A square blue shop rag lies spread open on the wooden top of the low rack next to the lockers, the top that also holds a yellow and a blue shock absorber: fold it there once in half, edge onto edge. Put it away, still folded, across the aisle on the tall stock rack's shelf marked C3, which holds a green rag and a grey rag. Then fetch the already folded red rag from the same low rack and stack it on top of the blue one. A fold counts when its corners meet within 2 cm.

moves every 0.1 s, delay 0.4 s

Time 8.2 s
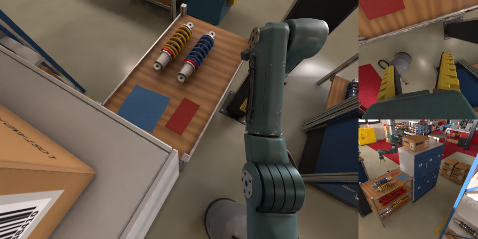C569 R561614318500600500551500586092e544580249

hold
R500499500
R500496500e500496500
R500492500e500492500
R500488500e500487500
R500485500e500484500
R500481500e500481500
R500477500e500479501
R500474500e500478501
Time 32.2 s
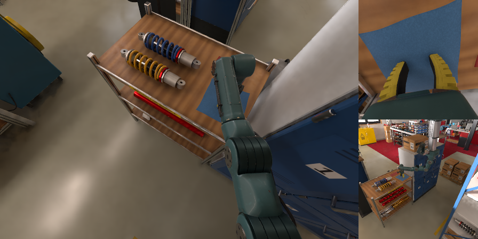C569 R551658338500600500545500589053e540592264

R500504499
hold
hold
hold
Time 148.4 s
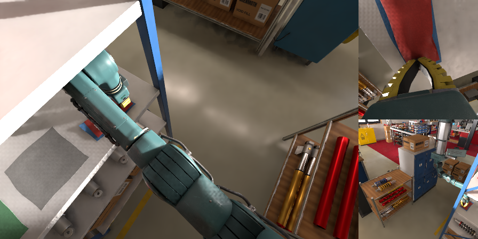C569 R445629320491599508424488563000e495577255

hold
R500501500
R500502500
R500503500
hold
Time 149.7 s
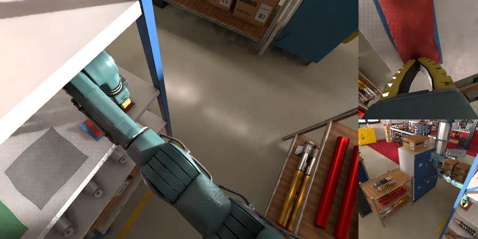C569 R446631320490599508424488563000e495578255

hold
R500501500
R500502500
R500503500
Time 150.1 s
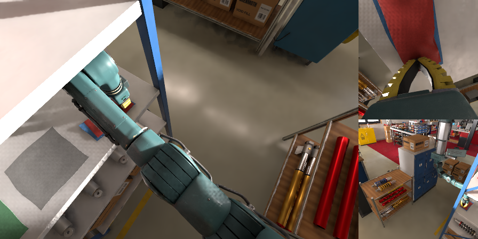C569 R446631320491599508424488563000e495578255

hold
hold
hold
hold
R500502500
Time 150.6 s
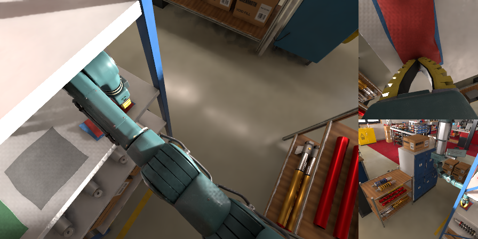C569 R446632320491599508424488563000e495578255

hold
hold
R501502499
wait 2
R500502500
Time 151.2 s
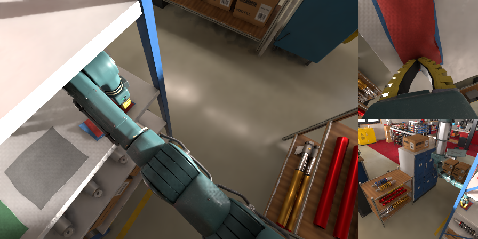C569 R445632320491599508424488563000e495578255

hold
hold
R500494500502500503500
R500488500505500506514
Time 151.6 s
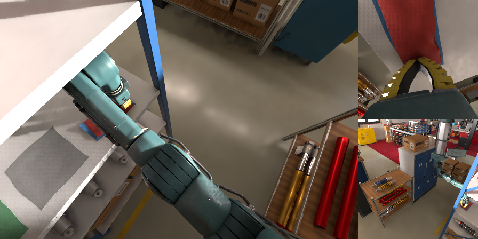C569 R446632320490599508424487563000e495578255

R500486498507500508510
R498487497508500509524
R497488495509500511500
R498489493510500512524
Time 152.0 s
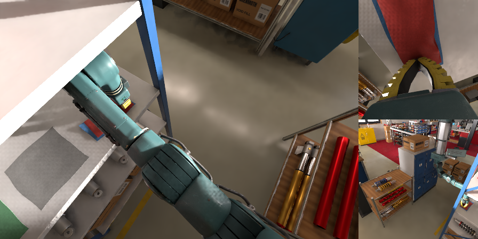C569 R446630320488599510424484563000e498580253

R499489492510500512500
R499487491510500512538
R499483488508502512500
R500482483506503511540
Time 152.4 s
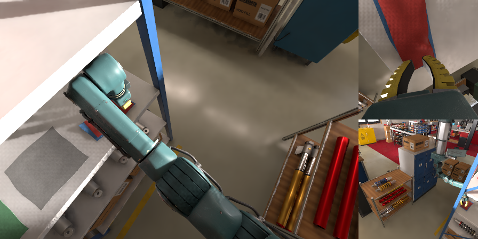C569 R445625318473594522428465560031e505588245

R501484484504503508500
R501488487503502506500
R500493494
hold
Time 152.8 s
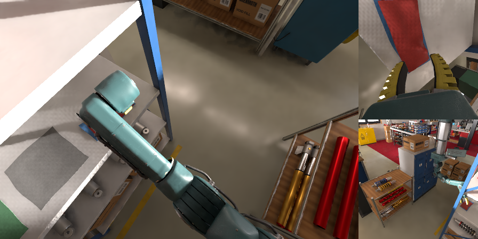C569 R445618313458584535437445555071e513595236

R499500500500500500500
hold
R502501499
R509499496499501500500
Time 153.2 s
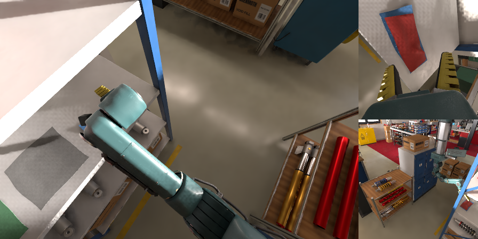C569 R445614309453579539443439555092e516597233

R519497492497502500500
R531494487495503500500
R540494485493505500500
R546494488492506499500
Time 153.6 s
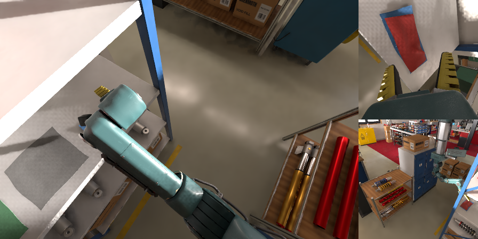C569 R446614308453579539443439555092e517598232

R548495494491506499500
R550496504490507498500
R553498512489508497500
R554499517488509497500e506496516
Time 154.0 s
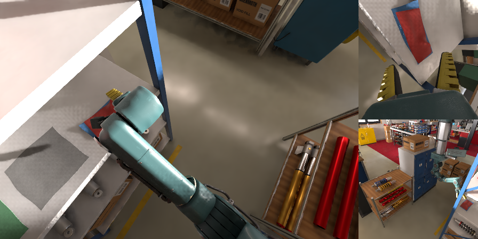C569 R462611302456582535447444564092e526599228

R553499518489509498500e505495518
R549500517490508498500e506494518
R543501514491506497500e505493518
R532502511493505498500
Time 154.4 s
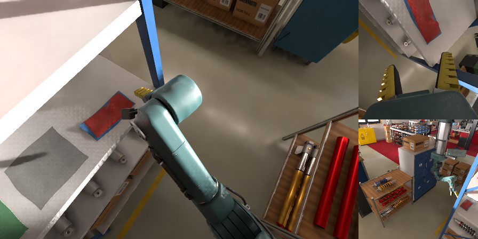C569 R482610305460587528453454576092e530598230

R521501508495504499500
R511501504
R504500502
R500500500500500499500
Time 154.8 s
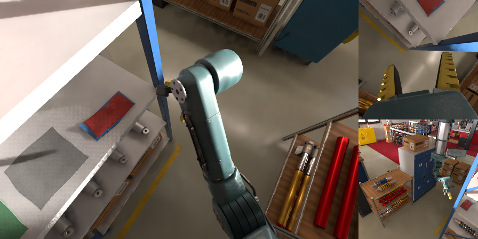C569 R503610312465592519461468586092e533595237

R500500500
hold
hold
hold
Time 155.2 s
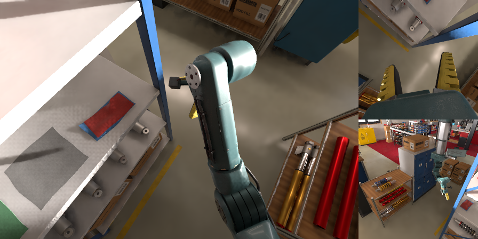C569 R506611314466593517463470588092e533595239

hold
hold
hold
hold
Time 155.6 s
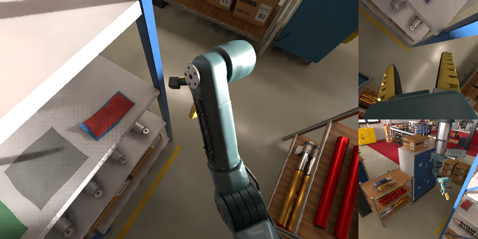C569 R506611313467593517463470588092e533595239

hold
hold
hold
hold
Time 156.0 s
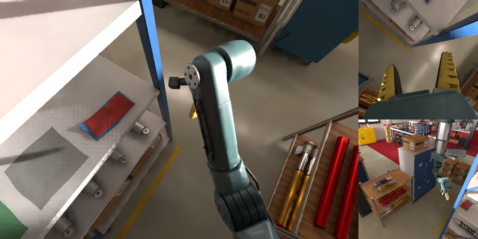C569 R505611314467593518463470588092e533595239

done
